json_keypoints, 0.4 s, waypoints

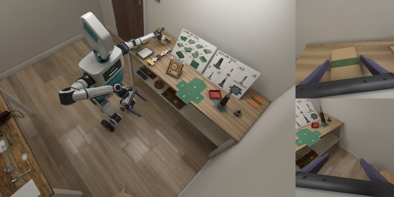R 513 -104 278, 68 22 -70, 31 -95 0, 128. L 92 935 19, 8 70 -71, 99 -11 0, 128. Base. Camera 883 -554 1365, -30 42 -85, 82 57 -1
{"right": {"points": [431.5, -129.9, 362.8, 489.9, -33.5, 278.2, 535.2, -174.4, 278.3]}, "left": {"points": [83.0, 850.4, 103.4, 165.7, 926.9, 18.7, 18.6, 942.8, 18.7]}, "base": [0.0, 0.0, 0.000]}

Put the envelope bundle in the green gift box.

{"right": {"points": [431.4, -130.1, 362.6, 489.9, -33.6, 278.0, 535.1, -174.5, 278.1]}, "left": {"points": [82.8, 850.4, 102.5, 162.8, 926.5, 17.4, 21.6, 941.9, 16.9]}, "base": [0.1, 0.0, 0.000]}
